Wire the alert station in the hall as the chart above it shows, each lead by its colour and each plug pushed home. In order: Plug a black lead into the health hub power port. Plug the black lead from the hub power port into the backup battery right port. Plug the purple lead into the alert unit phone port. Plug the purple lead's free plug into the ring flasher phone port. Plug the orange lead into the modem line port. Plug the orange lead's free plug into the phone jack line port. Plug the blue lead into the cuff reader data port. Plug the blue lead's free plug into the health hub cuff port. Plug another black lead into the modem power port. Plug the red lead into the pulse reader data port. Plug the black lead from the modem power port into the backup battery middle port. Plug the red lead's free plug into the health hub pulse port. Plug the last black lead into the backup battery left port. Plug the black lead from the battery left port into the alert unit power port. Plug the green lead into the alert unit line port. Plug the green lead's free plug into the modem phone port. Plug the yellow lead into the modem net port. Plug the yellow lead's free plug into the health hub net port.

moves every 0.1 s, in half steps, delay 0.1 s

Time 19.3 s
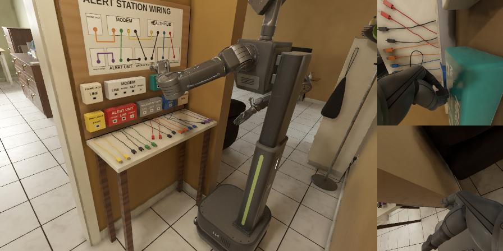C526 R599643572439533428462568563081t513490603i518589604m503589605r489590602l476588586e685567559 L467583556509526596497404526003t510471604i513449605m505462552r491464547l482465542e484555449

hold
hold
L498498505t506487496i503516494
L503498501t502496499i501506498
Lt500501500i500499500
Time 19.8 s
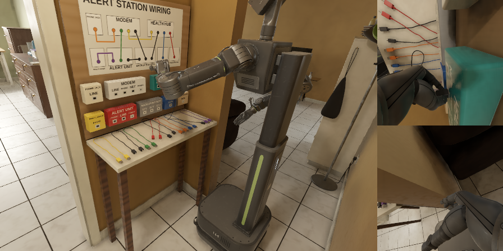C526 R599643572439533428462568563081t513490603i518589604m503589605r489590602l476588586e685567559 L467583556509526596496404526003t510471603i513448605m505462552r491464547l482465542e483555450

L503500501t500501500
L502498499t500502500i500499500
L504496494t500502500i500498500
L501494484t501506500i500495500m500500501r500501501l500500501
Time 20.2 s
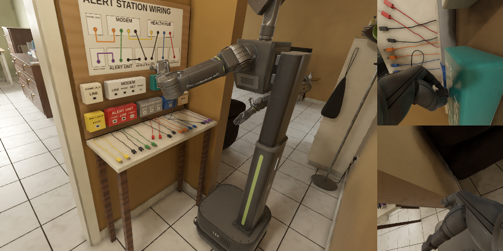C526 R599643573439533428462568563081t513490603i518589604m503589605r489590602l476588586e685567559 L468583556509526596496404526006t510473604i513446606m505462552r491464547l482465542e483555449

L502492475t502507501i500494500m500500502r500501504
L499490465i500496500m500502506r500501503l500501503
L500488458m500501507r500501506l501502505
L500486449m500501506
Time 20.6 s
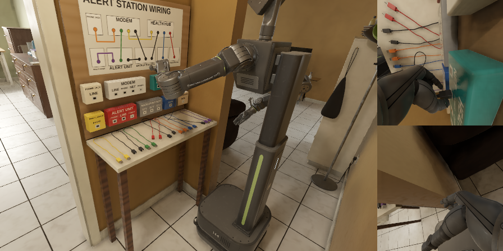C526 R599643572439533428462568563081t513490603i518589604m503589605r489590602l476588586e685567559 L468582553509526596497404526015t512479604i513440606m505463555r492465550l481465544e484553445

L504484443500502500500t501501500m500500504l500500503
L515476429501506502500r500500502l500500501
L532466421503514507500i500501500l500500501
L553454424506534522500l500500501
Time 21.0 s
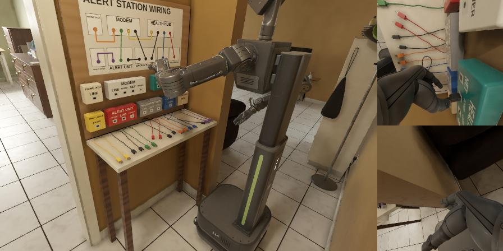C526 R599643572439533428462568563081t513490603i518589604m503589605r489590602l476588586e685567559 L468579542509526596497403526016t512481605i513440606m505464561r492466555l482467548e486548435

L572452437507556534500
L583476456508572540500l500500501
L586508475512578539500
L579540494517580536500
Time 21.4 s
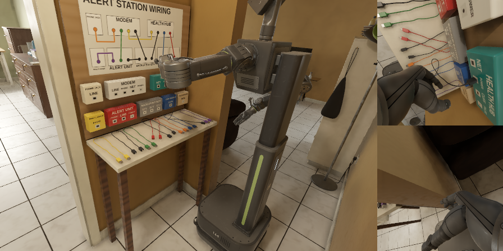C526 R599643572439533428462568563081t513490603i518589604m503589605r489590602l476588586e685567559 L481572530532526591521404520016t513481605i513441606m505464562r492466555l482467549e491536423

L573558505522580534500
L571566511529578533500
L572566513533576533500e498548519
L574566512536574534500e499552522
